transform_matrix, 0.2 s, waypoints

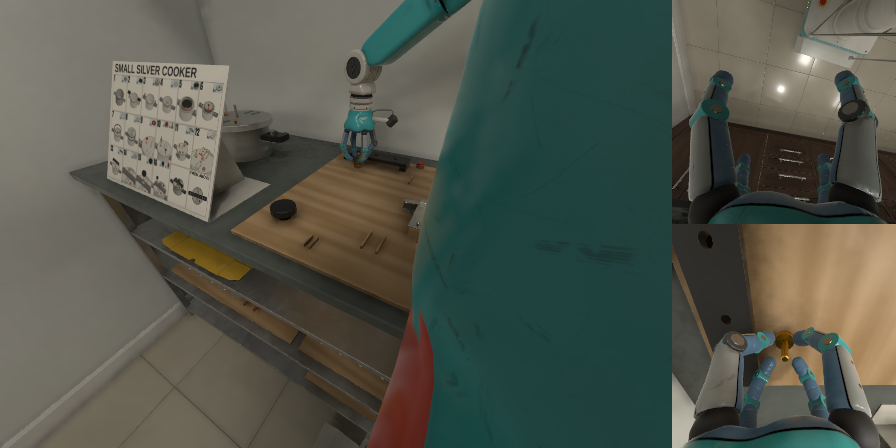R 383 -659 42, -1 0 -100, 70 72 0, 32, tips 0 -23 123, 22 0 123, 0 22 123, -22 0 123. L 301 298 156, 0 0 -100, -50 -87 0, 126, tips 0 73 123, 73 0 123, 0 -73 123, -73 0 123. Base. Head -60 38. Camera 119 -75 289, 39 -68 -62, -87 -50 0
right matrix: -0.717 0.697 -0.005 0.383 0.697 0.718 0.001 -0.659 0.005 -0.003 -1.000 0.042; gripper: 0.032; thumb: 0.000 -0.023 0.123; index: 0.022 0.000 0.123; middle: 0.000 0.022 0.123; ring: -0.022 0.000 0.123
left matrix: 0.866 -0.499 0.000 0.301 -0.499 -0.866 0.002 0.298 -0.001 -0.002 -1.000 0.156; gripper: 0.126; thumb: 0.000 0.073 0.123; index: 0.073 0.000 0.123; middle: 0.000 -0.073 0.123; ring: -0.073 0.000 0.123
base: 0.000 0.000 0.000
head: -1.046 0.662

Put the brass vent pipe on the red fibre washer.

right matrix: -0.717 0.697 -0.005 0.383 0.697 0.717 0.000 -0.660 0.004 -0.003 -1.000 0.037; index: 0.023 0.000 0.124; middle: 0.000 0.023 0.124; ring: -0.023 0.000 0.123
left matrix: 0.866 -0.499 0.000 0.301 -0.499 -0.866 0.002 0.298 -0.001 -0.002 -1.000 0.157
head: -1.044 0.663
